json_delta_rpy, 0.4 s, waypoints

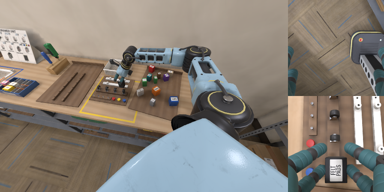R 590 -245 941, 39 29 -87, 60 -80 0, 23, tips 18 -20 131, 19 19 131, -19 22 132, -19 -22 132. L 378 426 1142, 0 0 -100, 0 -100 0, 112, tips 19 66 131, 19 -66 131, -19 -66 131, -19 66 131. Base. Head -41 53. Camera 109 -49 1400, 45 -40 -80, -66 -75 0

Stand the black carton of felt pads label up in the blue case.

{"right": {"position": {"x": -2.4, "y": -2.1, "z": 1.1}, "rotation": {"roll": 0.1, "pitch": -0.1, "yaw": 0.0}, "thumb": {"thumb_x": 0.0, "thumb_y": -0.2, "thumb_z": 0.1}, "index": {"index_x": 0.0, "index_y": 0.3, "index_z": 0.1}, "middle": {"middle_x": 0.0, "middle_y": -24.0, "middle_z": -9.0}, "ring": {"ring_x": 0.0, "ring_y": 24.5, "ring_z": -9.5}}, "left": {"position": {"x": -3.1, "y": -2.6, "z": 1.8}, "rotation": {"roll": 0.1, "pitch": -0.1, "yaw": 0.0}}, "base": {"forward": 27.8, "left": 22.5, "turn_left": 0.0}, "head": {"pan": 0.2, "tilt": 0.0}}
